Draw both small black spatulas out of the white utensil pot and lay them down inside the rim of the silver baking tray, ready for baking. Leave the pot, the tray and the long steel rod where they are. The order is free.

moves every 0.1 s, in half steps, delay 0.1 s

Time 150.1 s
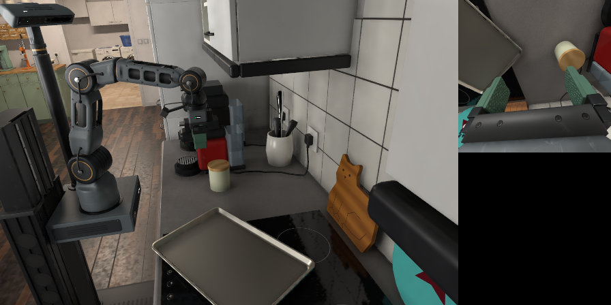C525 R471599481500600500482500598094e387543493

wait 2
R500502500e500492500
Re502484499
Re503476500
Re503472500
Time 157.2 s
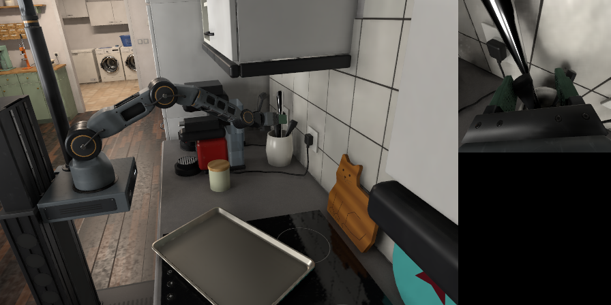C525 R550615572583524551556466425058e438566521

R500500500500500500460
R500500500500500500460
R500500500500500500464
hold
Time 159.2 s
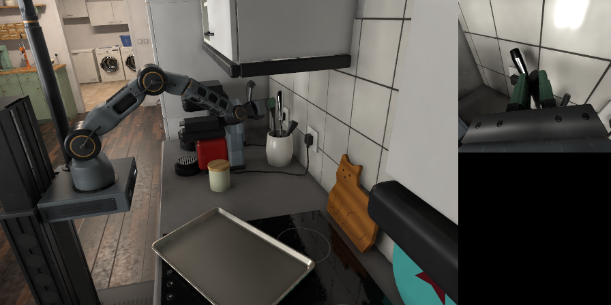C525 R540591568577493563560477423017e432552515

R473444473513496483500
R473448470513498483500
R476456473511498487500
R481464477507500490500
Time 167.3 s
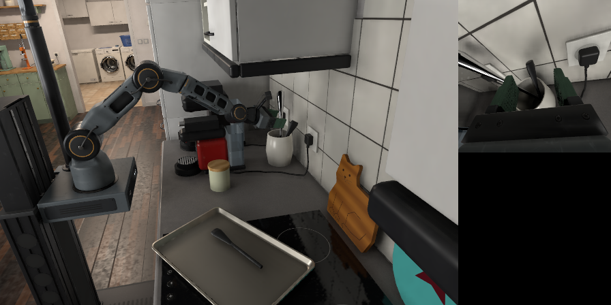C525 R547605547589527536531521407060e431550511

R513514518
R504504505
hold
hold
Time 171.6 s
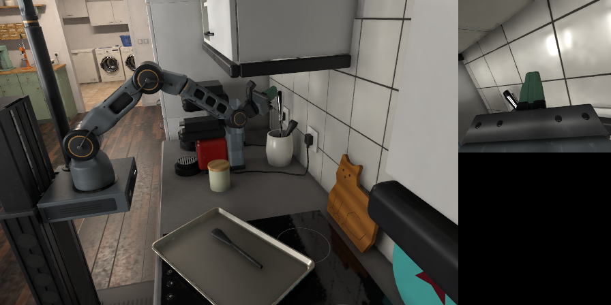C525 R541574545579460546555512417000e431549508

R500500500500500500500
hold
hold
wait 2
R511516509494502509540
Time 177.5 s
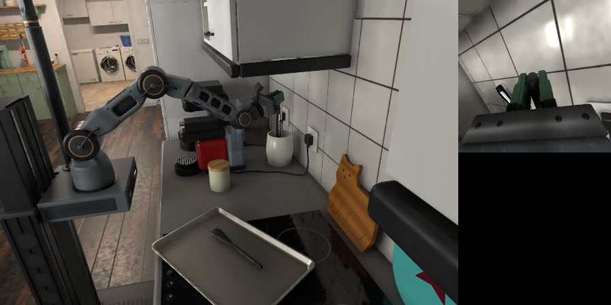C525 R546579548581467549555513418017e434554509

R469468485508500484500
R481482491506498491500
hold
hold
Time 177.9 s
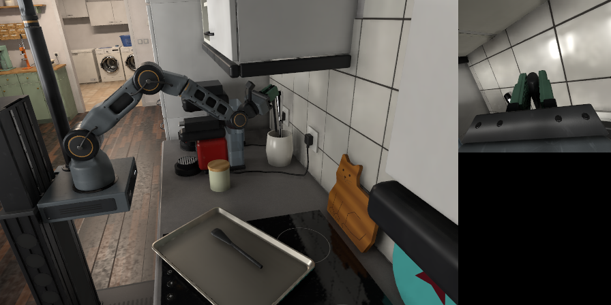C525 R540573545577457547556512418017e432550508

R501500502
hold
hold
R485496479503500500500
R467494455504500502500
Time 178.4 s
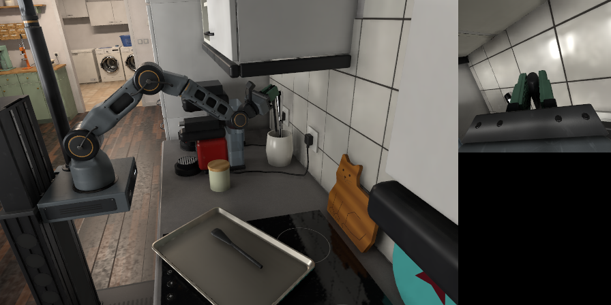C525 R540574545577457547557512419017e432550508

R456494436501500502500
R454498430494498499500
R469508426483498497500
R483518426472496496500
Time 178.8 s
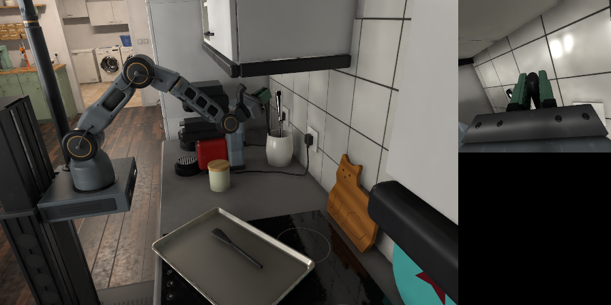C525 R531573531577458548557511418017e426543502

R490530443462490495500
R491538460456486495500
R488542469454484494500
R483550470451482494500
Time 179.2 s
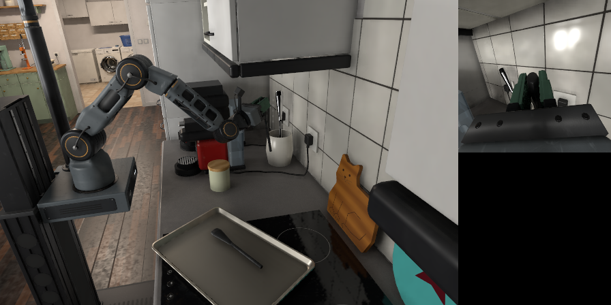C525 R529580520572471564563486423017e426542493

R479554464449482495500
R474558457448482496500
R468562446446480497500
R466566436446480497500
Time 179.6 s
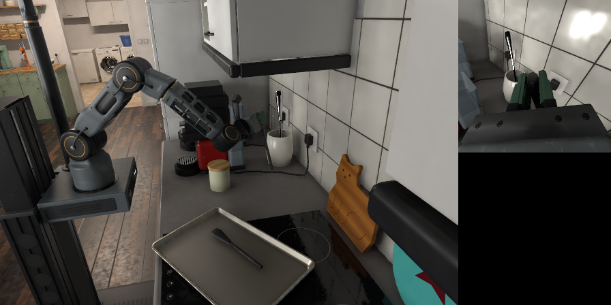C525 R523592512561497579571458444017e426543486

R462568427446478497500
R457570420444478498500
R453568411446478500500
R449568403447478502500
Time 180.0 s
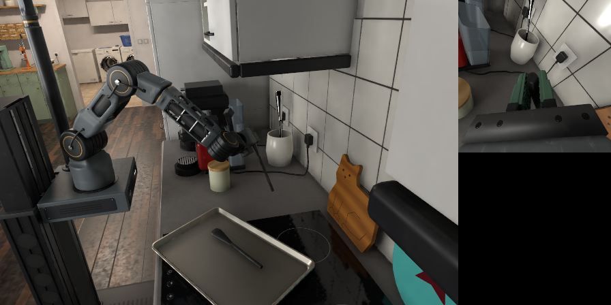C525 R515607495549529582576440476017e425544478

R444564400449478505500
R440560397450478506500
R439554396454480509500
R438550394460480509500
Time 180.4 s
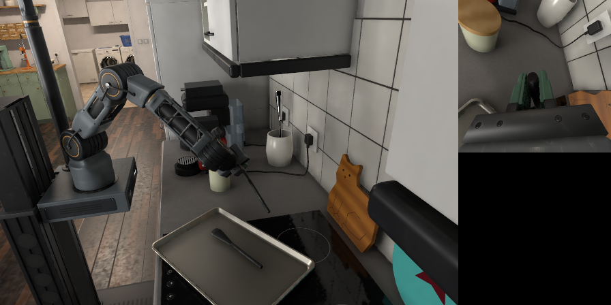C525 R502620473534559573579440512017e422544470

R435546394462480513500
R434540399465482513500
R433534405468484514500
R433530408468484514500
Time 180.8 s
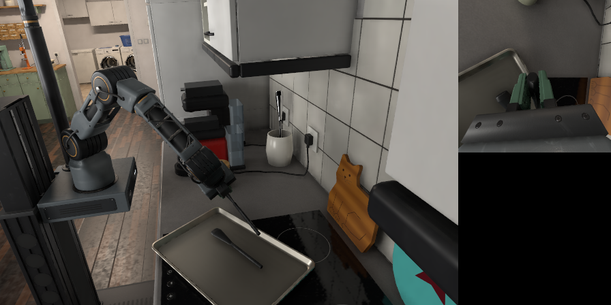C525 R488630451519579558580453537017e419545463

R432528406471484514500
R434526412473486514500
R433530418476484515500
R439536430479484515500
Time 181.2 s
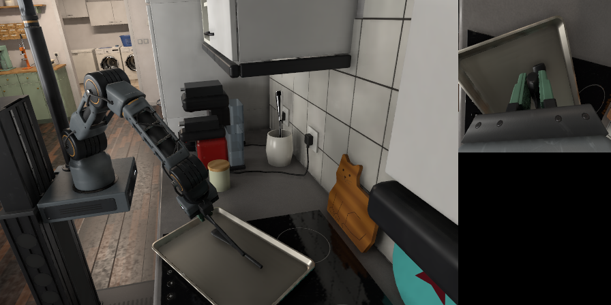C525 R473636431505591541579471554017e416546458

R464552457487490509500
R489562485495496504500
R501560502
R502548503
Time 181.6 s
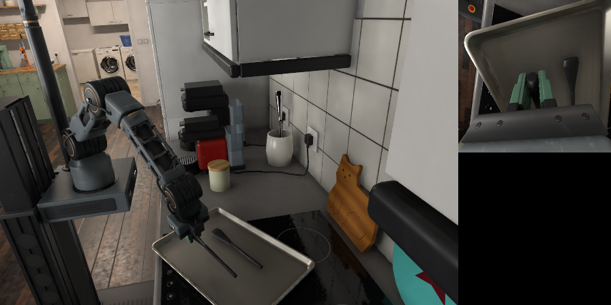C525 R466647423497594535577480561017e417550453

R500536503
R501524502500500500519
R501514502
hold
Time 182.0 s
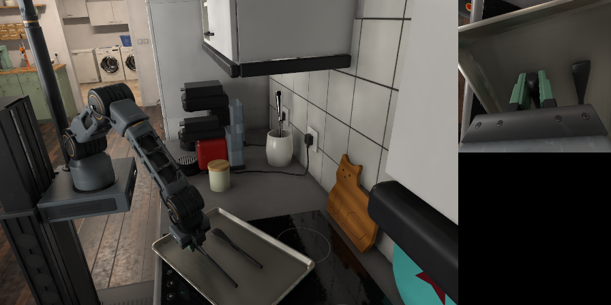C525 R467654423496594535577480561017e419555451

hold
hold
hold
hold
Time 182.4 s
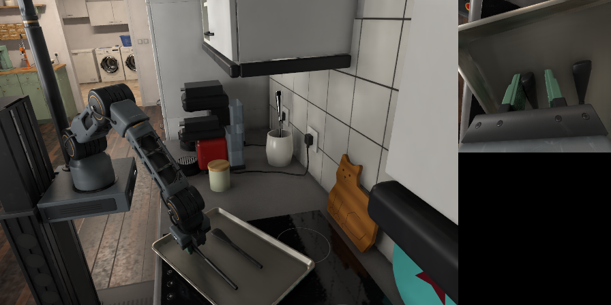C525 R467655423496594535577480561036e419555451

hold
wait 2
R501474492500500500504
R500444483500500500540
R497420485500500500540
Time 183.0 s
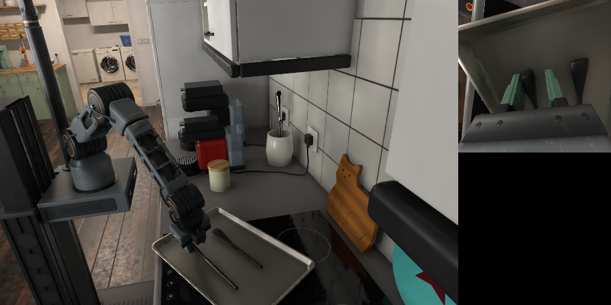C525 R467651422497594534577480561036e419554451

R491410494500500500540
R484404502500500500540
R476408505500500500540
R476424508500500500536
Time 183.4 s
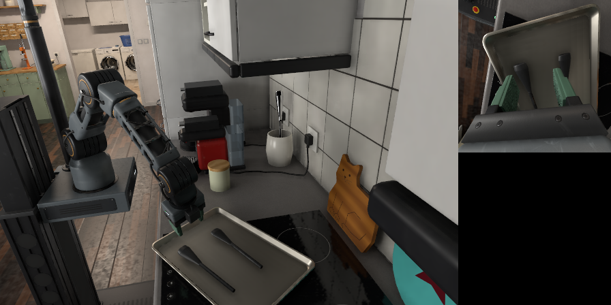C525 R464632421497594534576480561063e413545455

R479446508
R489474505501500502500
hold
R500500500
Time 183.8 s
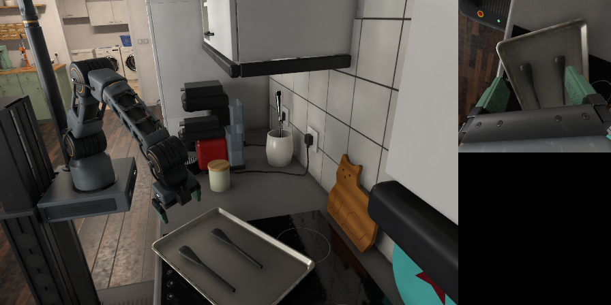C525 R461622422497594534577480561094e407539459

hold
hold
hold
hold
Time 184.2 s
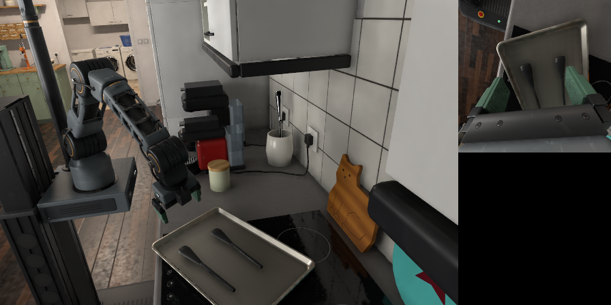C525 R461622422497594534577480561094e408539459

hold
hold
hold
hold
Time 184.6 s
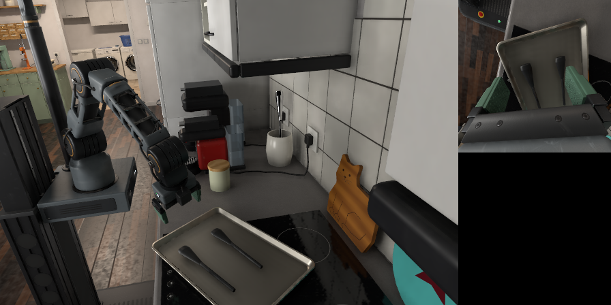C525 R461622422497594534577480561094e408539459

done
